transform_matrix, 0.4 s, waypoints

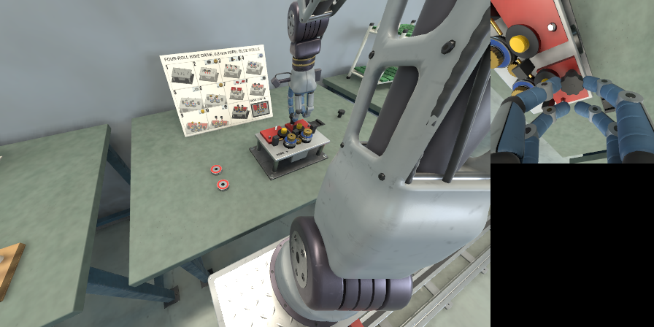R 708 -222 136, -5 -16 -99, 95 -32 1, 24, tips 18 -19 147, 18 20 147, -18 10 144, -18 -11 144. Base. Head -24 48. Camera 316 158 443, 61 -27 -74, -41 -91 0
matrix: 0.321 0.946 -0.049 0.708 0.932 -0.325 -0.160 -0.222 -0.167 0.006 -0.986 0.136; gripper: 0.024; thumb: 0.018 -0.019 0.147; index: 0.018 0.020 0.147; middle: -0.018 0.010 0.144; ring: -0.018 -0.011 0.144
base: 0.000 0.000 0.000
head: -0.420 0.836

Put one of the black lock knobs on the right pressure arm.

matrix: 0.941 0.301 -0.154 0.698 0.296 -0.954 -0.055 -0.211 -0.164 0.006 -0.986 0.135; gripper: 0.009; thumb: 0.018 -0.009 0.143; index: 0.016 0.005 0.142; middle: -0.018 0.006 0.142; ring: -0.018 -0.006 0.142
head: -0.423 0.836
